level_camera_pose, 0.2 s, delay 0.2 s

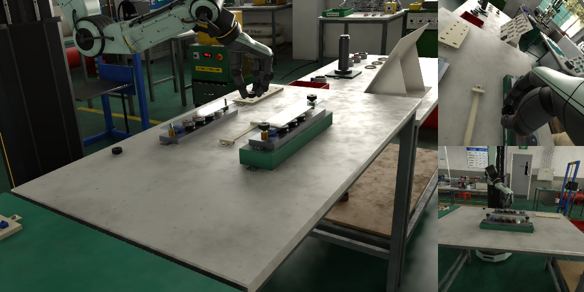R 67 297 1131, 1 100 0, 86 0 51, 18, tips 20 36 148, 30 74 150, 8 72 150, -13 51 67. Base. Camera 435, -2 37 93, 100 6 0
R517574533501600500586500551018t500500500i500500500m500500500r500500500 B500500500

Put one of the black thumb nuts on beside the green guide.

R513575546500600500568500573003t500514496i499493498m499494497r500499500
